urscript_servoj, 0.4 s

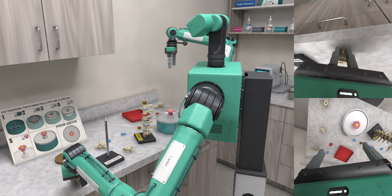R joints 25 111 -3 115 118 -102 22, 368 -503 418, 0 0 -100, 0 100 0, 110. L joints 22 44 -22 101 61 -78 -26, 600 316 19, 30 -35 -89, 77 64 0, 22. Torso joints 758. Base. Camera -19 1117 679, 32 -91 -28, -95 -32 -3
servoj([0.4449, 1.9451, -0.0489, 1.9987, 2.0642, -1.7888, 0.3889]) # right
rq_move(0) # right
servoj([0.3860, 0.7722, -0.3896, 1.7568, 1.0682, -1.3626, -0.4529]) # left
rq_move(205) # left
set_torso([0.758])
set_base([0.000, 0.000, 0.0000])

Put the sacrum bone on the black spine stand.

servoj([0.3871, 0.7757, -0.3870, 1.7638, 1.0716, -1.3674, -0.4485]) # left
rq_move(223) # left
set_base([0.000, 0.000, -0.0005])
